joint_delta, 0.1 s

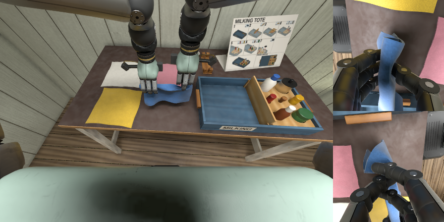R joints 128 19 -115 106 -69 32 -2, 485 -73 1001, -2 0 -100, -100 6 2, 0, tips 0 4 143, 23 -15 139, 0 16 152, -23 -15 139. L joints 124 19 -113 107 -70 27 -8, 488 67 971, 0 0 -100, 100 -6 0, 4, tips 0 9 143, 23 -9 145, 0 -13 147, -23 -9 145. Torso joints 654. Base. Head 0 58. Camera 124 0 1366, 53 0 -85, 0 -100 0

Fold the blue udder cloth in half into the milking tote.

Rt500522482i500500500m500466484r500500500 L500500500500500500500496t500497499i500501499m500505498r500500500 B500500500
